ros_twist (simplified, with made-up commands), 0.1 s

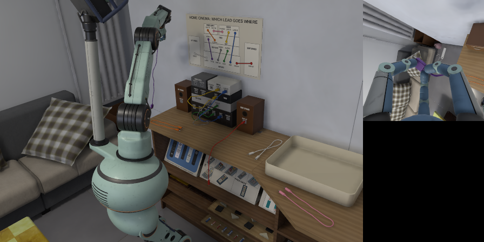R 558 493 523, 29 68 -67, -26 -62 -74, 13, tips 0 -24 145, 7 7 136, -8 7 136. Base. Camera -691 -986 923, 62 64 -45, 69 -72 -7

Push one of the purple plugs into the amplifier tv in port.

twist: {linear: {x: 0.033, y: 0.047, z: -0.009}, angular: {x: 0.16, y: -0.07, z: -0.03}}
gripper: {position: 0.000}
thumb: {thumb_x: 0.000, thumb_y: 0.000, thumb_z: 0.000}
index: {index_x: 0.000, index_y: 0.000, index_z: 0.000}
middle: {middle_x: 0.000, middle_y: 0.000, middle_z: 0.000}
cmd_vel: {linear: {x: 0.000, y: 0.000}, angular: {z: 0.00}}
